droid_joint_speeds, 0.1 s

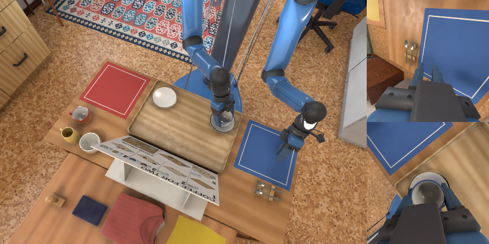R joints -40 14 104 9 -95 -20, 446 142 45, 20 38 -90, 89 -45 0, 68. L joints 29 12 115 14 -100 -113, 529 401 88, 50 -1 -87, -87 0 -50, 24. Torso joints 555. Base. Camera 937 87 926, -41 -11 -91, -40 91 7

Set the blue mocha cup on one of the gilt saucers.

[0.00, 0.00, 0.01, 0.00, 0.00, 0.00, 0.11, 0.00, 0.00, 0.01, 0.00, -0.01, 0.00, 0.75, -0.001, 0.000, 0.000, 0.00]
